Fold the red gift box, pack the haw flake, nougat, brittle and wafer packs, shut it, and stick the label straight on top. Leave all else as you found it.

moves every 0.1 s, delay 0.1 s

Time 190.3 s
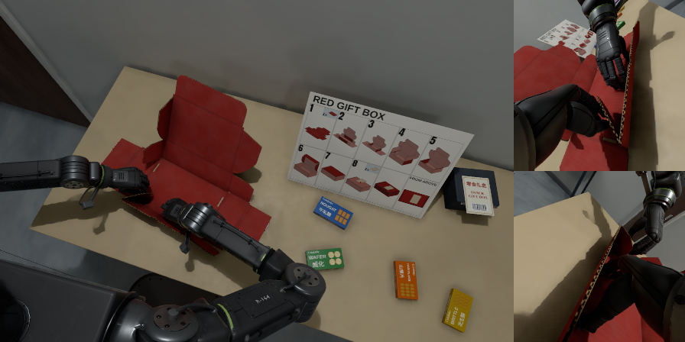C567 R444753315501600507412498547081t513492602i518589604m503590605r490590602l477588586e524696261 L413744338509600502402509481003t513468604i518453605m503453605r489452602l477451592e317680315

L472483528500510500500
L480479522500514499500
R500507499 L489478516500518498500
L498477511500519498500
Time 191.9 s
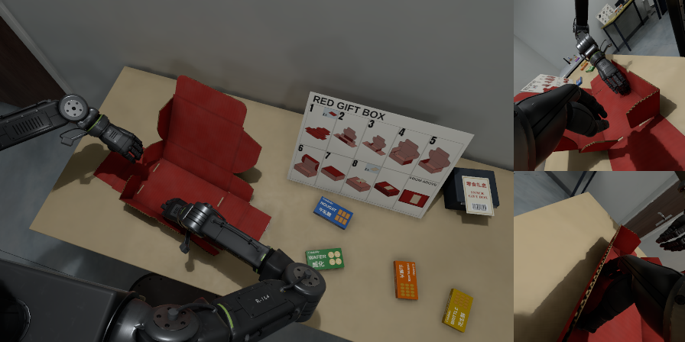C567 R444753315501600507412498547081t513492602i518589604m504590605r490590602l477588586e524696261 L412726353514599492413516547003t513468604i518453605m503453605r489452602l477451592e330675326

hold
hold
Lt500507500i500493500m500492500r500493500l500493499
Lt500520500i499493500m501493499r501492500l500488501
Lt500532501i499493500m501493499r501491500l500487501
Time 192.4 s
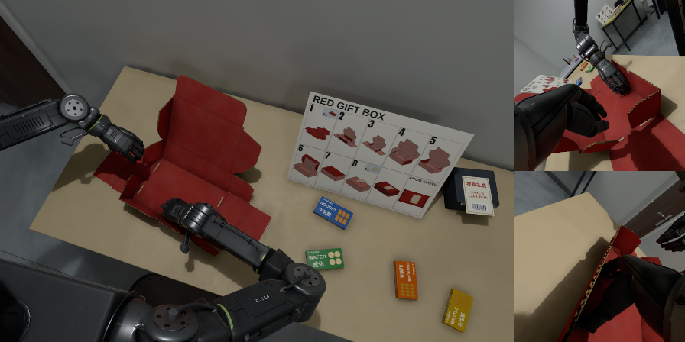C567 R444753315501600507412498547081t513492602i518589604m503590605r490590602l477588586e524696261 L413726353514599493413516547014t513475605i518449605m503448605r490447602l477445592e330675326

Lt501529500i500491500m500491500r500490501l501487500
Lt502525498i500490501m500490501r500490500l500488499
Lt503521495i500490501m500490501r499490500
Lt502518494i500489500m500490500r500491500
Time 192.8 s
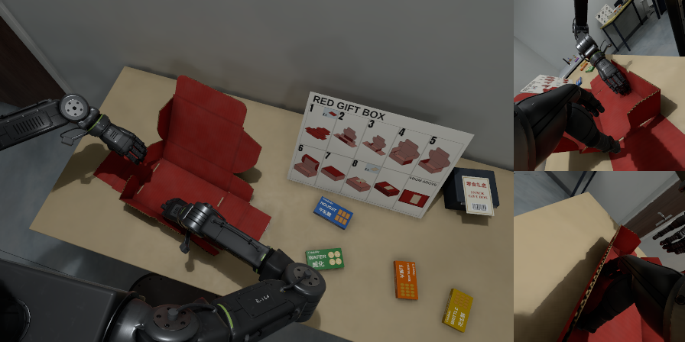C567 R444753315501600507412498547081t513492602i518589604m503590605r490590602l477588586e524696261 L413726353514599493413516547059t514509604i517438606m504437605r490435602l477430592e330675326

Lt500516493
Lt499512494r500497500
hold
hold
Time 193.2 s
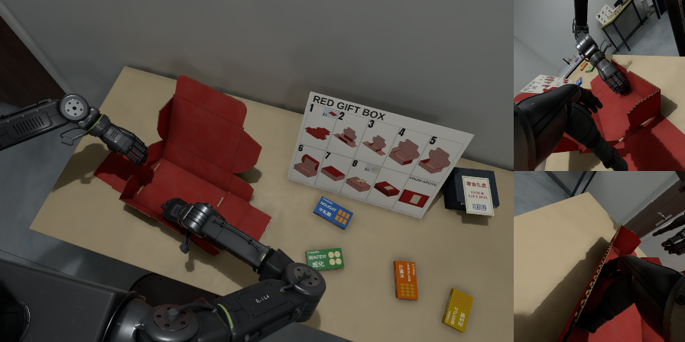C567 R444753315501600507412498547081t513492602i518589604m503590605r490590602l477588586e524696261 L413726353514599493413516547081t515525597i517430605m504430605r490430602l477429592e330675326

hold
L499500500
R499507500 L498500501 B499500499
R498507502 L496500502 B498500496
R496507504499499498500 L494500503500499500500 B497501492
R495507506499498498500 L492500504500498500500 B496501489
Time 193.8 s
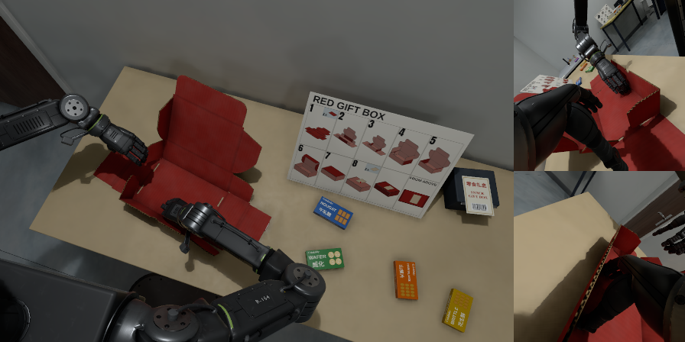C567 R445753315501600507412498548081t513492602i518589604m504590605r490590602l477588586e523696260 L413726353514599492413516547081t514525597i517430605m504430605r490430602l477429592e330675326

R494507508499497499500 L489500506500497500500 B494501487
R493507510498496499500 L487500507500496500500 B493501485
R492507512498495499500 L486500508500495500500e491495497 B492501482
R490507513499495499500 L484500509500495500500 B492501480
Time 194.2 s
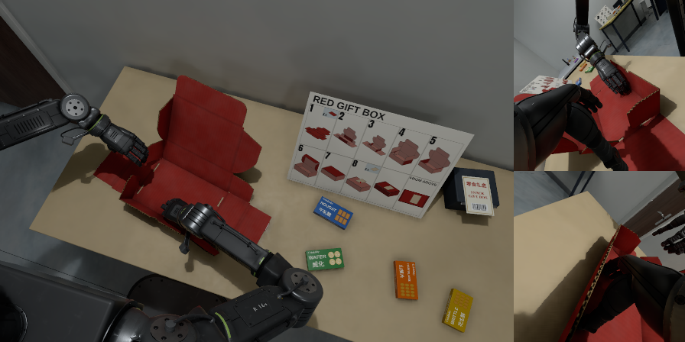C567 R445753315502600507412498548081t512493602i518589604m503591605r490590602l477588586e521697257 L413726353514599492414516548081t514525597i517430605m504430605r490430602l477429592e330674326

R490507514499495498500m501498502 L483500510500495500500 B491502478
R489507515499495499500 L482500510500495500500 B490502477
R489507516499494499500t502500501 L480500510500494500500 B490502477
R488507516499494499500 L480500510500494500500 B490502477
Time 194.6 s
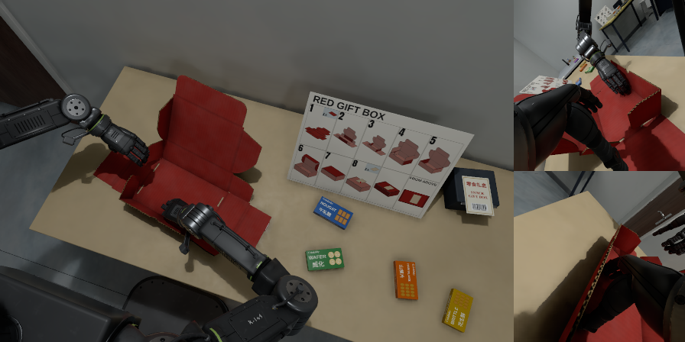C567 R445753315502600507412498548081t512493602i518589604m503591605r490590602l477588586e518697252 L413726353514599492414516548081t514525597i517430605m504430605r490430602l477429592e331673326

R489507517499494498500t503500500m501497501 L480500511500494500500 B490502476
R489507517498494498500 L481500511500495500500 B490501476
R489507516498495499500t504500500 L482499511500495500500 B490501477
R490507514499495499500 L483499510500495500500 B491502479
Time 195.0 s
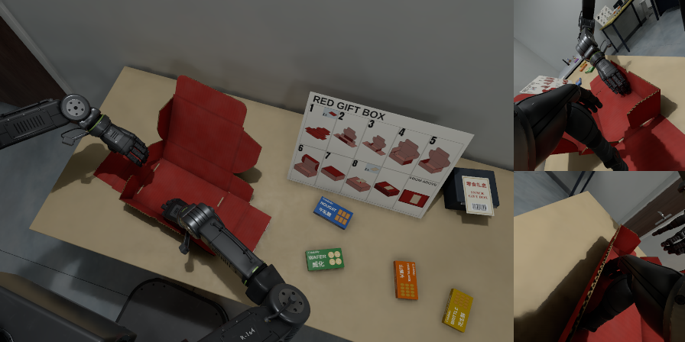C567 R445753315502600507412499548081t512493603i518589604m503591605r490590602l477588586e513697249 L413726353514599492414516548081t514525597i517430605m504430605r490430602l477429592e331672325

R491507513499495499500m500496501 L484500509500495500500 B492502480
R492507512499495499500 L485500508500495500500 B493501482
R493507511499496499500 L488500507500496501500 B493501485
R495506508499497499500m500496502 L490500506500497501500 B494501488
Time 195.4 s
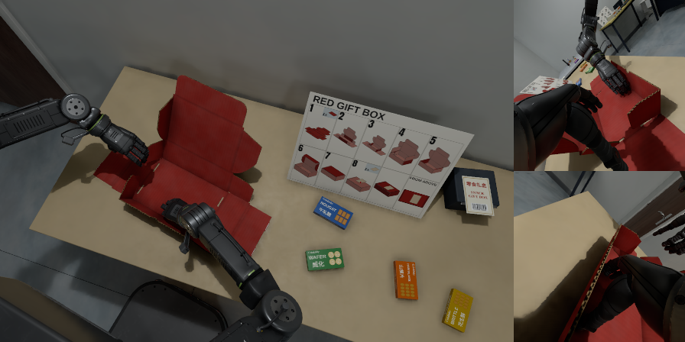C567 R445753315502600506412499548081t513492603i518589604m504590605r490590602l477588586e509697246 L413726353514599492414516548081t514525597i517430605m504430605r490430602l477428592e332671325

R496506506 L492500505500498500500 B496501490
R497506504499499499500 L494500503500498500500 B497500493
L497500502
hold
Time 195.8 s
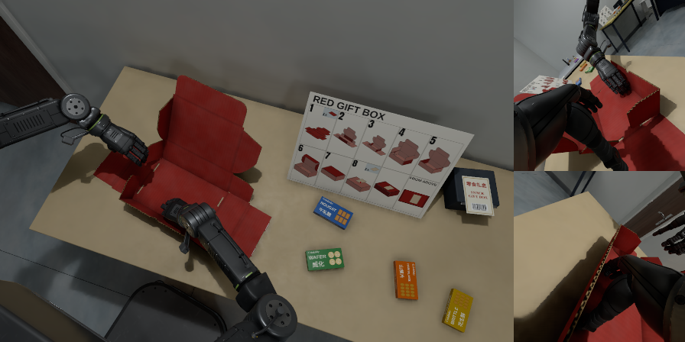C567 R444753315502600507412498548081t513492603i518589604m504590605r490590602l477588586e508697245 L413726353514599492413516547081t514525597i517430605m504430605r490430602l477429592e332671325

hold
R500507499
hold
hold
Rt502502500
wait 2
Rt501502500
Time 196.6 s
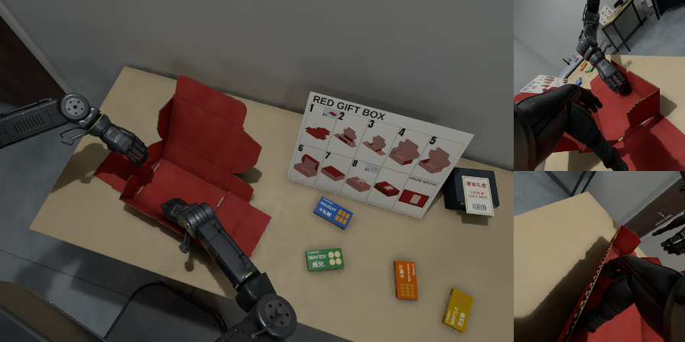C567 R444753315501600507412498547081t514491602i518589604m503589605r490590602l477588586e508697245 L412726353514599492413516547081t514525597i517430605m504430605r490430602l477428592e332671325

Rm499497502
hold
hold
hold
hold
Rt501502501m499498502
hold
hold
Rt500502500
hold
hold
Rm499499501
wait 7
Rm500499501
hold
hold
hold
hold
hold
Rm499500501
hold
hold
hold
hold
hold
hold
L502502503501500502500
L504504506502500503500
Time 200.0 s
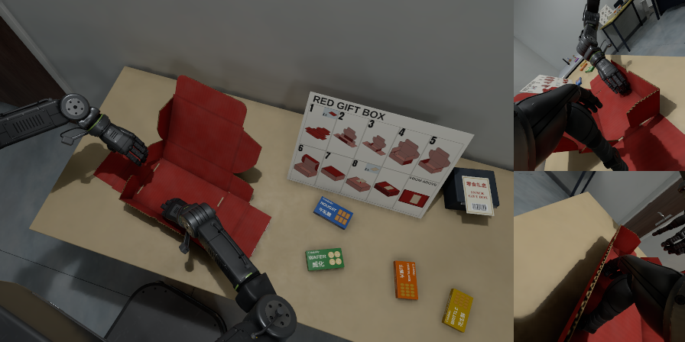C567 R444753315501600507412498548081t513492602i518589604m503590605r490590602l477588586e508697245 L412726354513599492413515547081t514525596i517430605m504430605r490430602l477428592e332671325

L506509509503500505500
Rm500500501 L507514510503501505500
L506519509503501504500
L505522508
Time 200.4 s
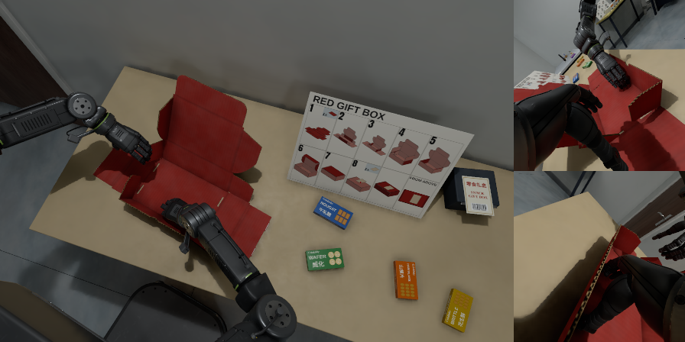C567 R444753315501600507412498548081t513492602i518589604m503590605r490590602l477588586e508697245 L414730357508600495413509548081t514525596i517430605m504430605r490430602l477428592e337672327

L503523507501500502500
L503523506
L503523505501500501500
L503523505
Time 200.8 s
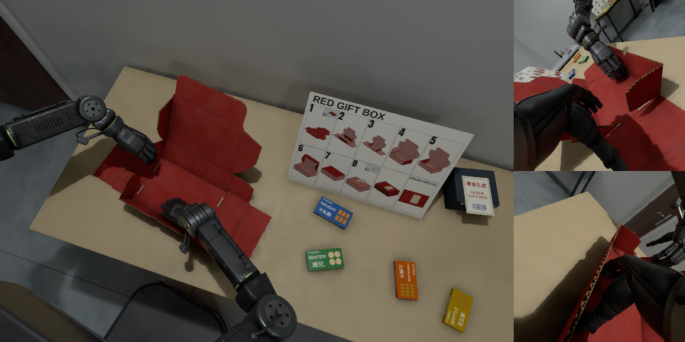C567 R444753315501600507412498548081t513492602i518589604m504590605r490590602l477588586e508697245 L415738359506600496413508548081t514525596i517430605m504430605r490430602l477428592e341676327

L503523504501500501500
L502523503
L500522499
L497521494
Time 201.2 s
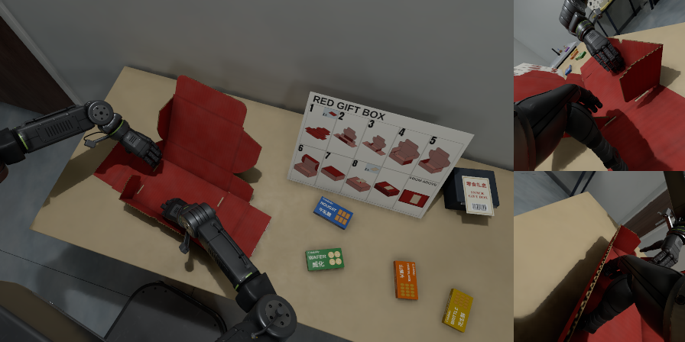C567 R444753315501600507412498548081t513492602i518589604m504590605r490590602l477588586e508697245 L416746360506600496413507549081t514525596i517430605m504430605r490430602l477428592e345680327

L496516489499499501500
L496511487e495501498
L496506488498500502500
Rt499502501m499500502 L497503490
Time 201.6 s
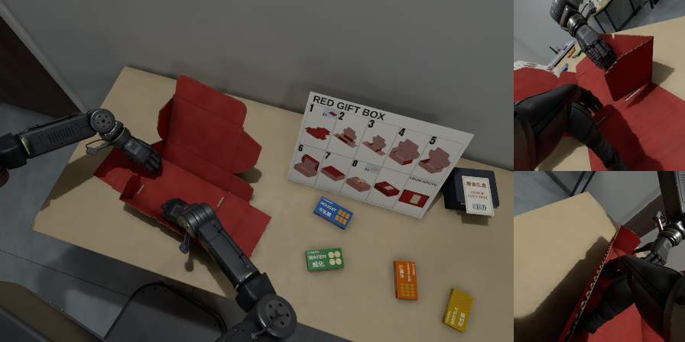C567 R444753315501600507412498548081t513492602i518589604m504590605r490590602l477588586e508697245 L415751357505600496412506548081t514525596i517430605m504430605r490430602l477428592e344681326

hold
L499501497499500500500
hold
hold
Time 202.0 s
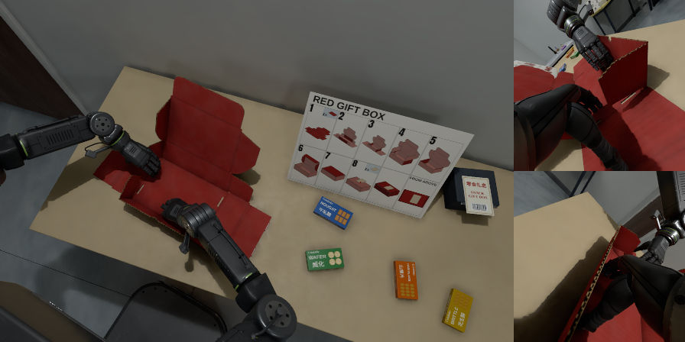C567 R444753315501600507412498548081t513492603i518589604m503589606r490590602l477588586e508697245 L414751355504600494413506548081t514525596i517430605m504430605r490430602l477428592e343681326

hold
Rm500501501
R501507500
Rm500501500
Rt500501500
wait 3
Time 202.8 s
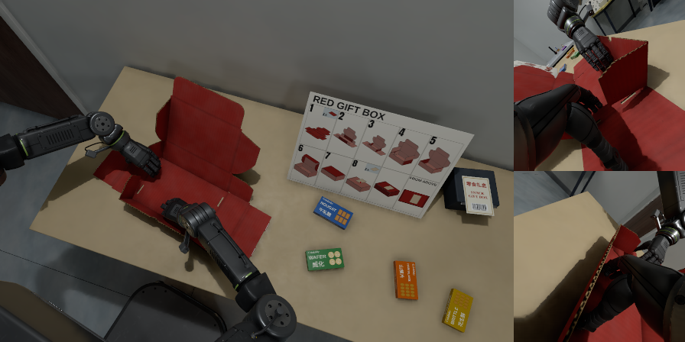C567 R444753315502600507412498548081t513492603i518589604m503590605r490590602l477588586e508697245 L414751355504600494413506548081t514525596i517430605m504430605r490430602l477428592e343681326

Rm499500501
hold
hold
hold
hold
Rt499501500
hold
hold
Rm498500501
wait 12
Rm499500502
hold
hold
hold
hold
hold
hold
Rm499500500
hold
hold
